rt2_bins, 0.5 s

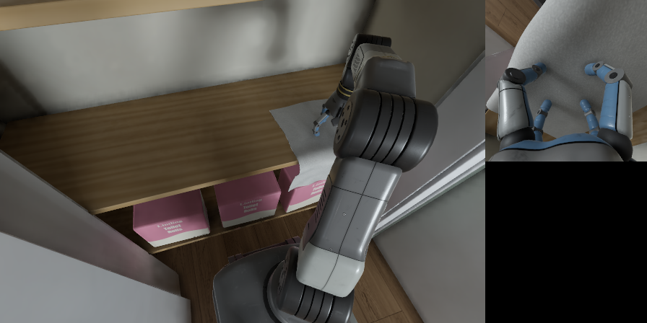R 368 -244 862, 0 -1 -100, 100 1 0, 77, tips 0 -46 123, 44 0 122, 0 44 123, -45 0 123. Camera 9 128 1338, 55 -16 -82, -28 -96 0

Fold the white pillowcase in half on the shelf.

0 167 130 127 128 129 130 101 128 128 128 128 128 128 128 128 128 128 128 128
